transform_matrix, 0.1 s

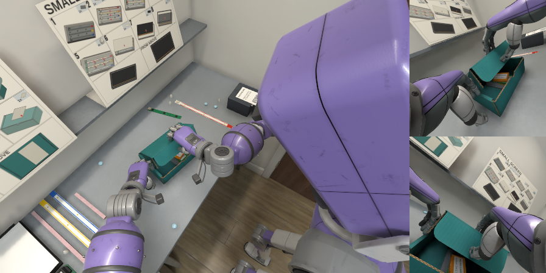R 527 -74 984, 55 -11 -83, 81 -16 56, 35, tips 15 23 124, 21 73 125, 4 74 125, -13 71 122. L 545 58 922, 4 -28 -96, -71 67 -22, 46, tips 15 -16 125, 21 -76 125, 4 -77 126, -12 -78 121. Base. Camera 228 208 1620, 30 -47 -83, -84 -54 0
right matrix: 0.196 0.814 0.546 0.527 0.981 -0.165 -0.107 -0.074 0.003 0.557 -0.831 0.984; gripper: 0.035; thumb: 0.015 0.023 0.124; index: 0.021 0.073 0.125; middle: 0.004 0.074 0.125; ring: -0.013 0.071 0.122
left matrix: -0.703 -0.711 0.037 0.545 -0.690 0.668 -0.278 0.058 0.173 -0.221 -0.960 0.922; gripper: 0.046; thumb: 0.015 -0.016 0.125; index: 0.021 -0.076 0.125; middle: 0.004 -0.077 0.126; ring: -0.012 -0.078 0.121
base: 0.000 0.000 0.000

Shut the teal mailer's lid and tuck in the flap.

right matrix: 0.196 0.744 0.639 0.528 0.981 -0.150 -0.127 -0.074 0.001 0.652 -0.758 0.972; gripper: 0.018; thumb: 0.016 0.027 0.123; index: 0.021 0.069 0.125; middle: 0.004 0.072 0.125; ring: -0.012 0.071 0.122
left matrix: -0.698 -0.715 0.015 0.544 -0.695 0.673 -0.255 0.059 0.172 -0.188 -0.967 0.910; gripper: 0.048; index: 0.021 -0.081 0.126
